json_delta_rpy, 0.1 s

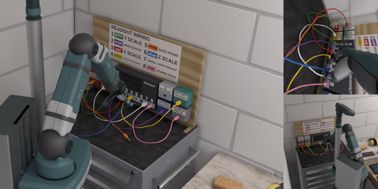R 218 594 107, 57 29 -77, -46 89 -1, 2, tips 14 28 125, 26 49 120, 5 40 64. Base. Camera 471 -1155 1118, -10 87 -48, 99 15 6

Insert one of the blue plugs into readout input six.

{"arm": {"position": {"x": -0.4, "y": 8.6, "z": -2.8}, "rotation": {"roll": 0.2, "pitch": 0.0, "yaw": 0.3}, "grip": 0.00}}
